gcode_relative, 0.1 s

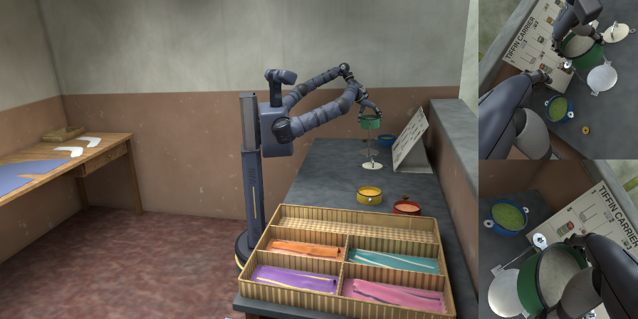R 616 130 990, 1 -9 -100, 100 7 1, 96, tips 15 -10 123, 21 109 121, 4 110 125, -12 107 122, -29 105 101. L 584 336 1072, -1 -1 -100, -57 82 0, 96, tips 15 28 114, 21 -121 114, 4 -122 115, -13 -122 111, -29 -118 91. Base. Camera -105 -2141 1630, -4 94 -34, 100 1 -8

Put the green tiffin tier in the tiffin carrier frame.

T1 G91 G1 X-0.1 Y-0.2 Z-8.9 A0.0 B0.0 C0.0 S89.3
